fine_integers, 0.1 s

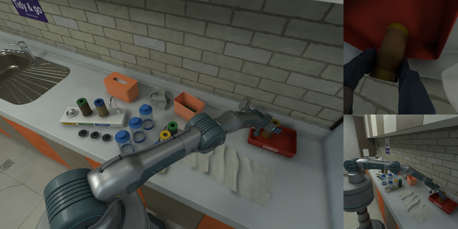R 884 -406 82, 69 -33 -64, 43 90 0, 55. Base. Camera 49 -263 901, 56 33 -76, 53 -85 1
88409,-40599,8237,5043,22260,-2328,5456,0,0,0

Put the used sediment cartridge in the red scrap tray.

88358,-40603,8198,5038,22260,-2332,6965,7,-9,-1
